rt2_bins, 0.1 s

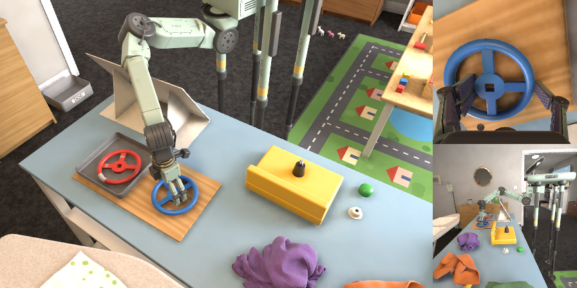R 704 316 20, 0 1 -100, -3 -100 -1, 100. Base. Camera 956 884 890, -42 -53 -74, -77 64 -2

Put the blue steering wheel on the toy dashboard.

0 127 127 140 127 128 122 62 128 128 128
